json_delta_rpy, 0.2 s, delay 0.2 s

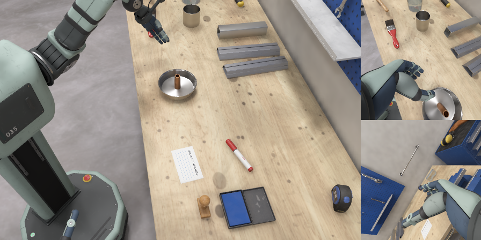R 568 -120 340, -4 99 15, 93 9 -35, 81, tips 13 -10 103, 18 89 104, 3 90 105, -11 90 102. L 202 588 156, 74 3 -68, 56 -60 58, 52, tips 12 -7 104, 18 -72 105, 3 -72 105, -11 -72 102. Camera 807 -194 928, -35 50 -79, 82 57 0

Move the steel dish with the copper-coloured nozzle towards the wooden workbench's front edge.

{"done": true}
